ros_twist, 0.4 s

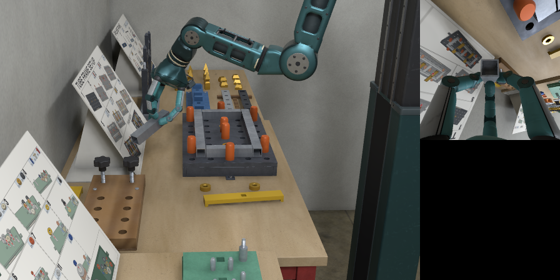R 510 -58 113, 34 36 -87, -37 90 23, 11, tips 0 -21 151, 17 10 152, -1 1 142. Base. Camera 425 1305 599, -4 -93 -37, -100 4 1

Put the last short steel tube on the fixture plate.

twist: {linear: {x: 0.024, y: -0.176, z: -0.014}, angular: {x: 0.05, y: -0.23, z: -0.97}}
gripper: {position: 0.000}
thumb: {thumb_x: 0.003, thumb_y: 0.001, thumb_z: -0.003}
index: {index_x: 0.000, index_y: -0.003, index_z: -0.002}
middle: {middle_x: -0.002, middle_y: 0.000, middle_z: 0.000}
cmd_vel: {linear: {x: 0.000, y: 0.000}, angular: {z: 0.000}}
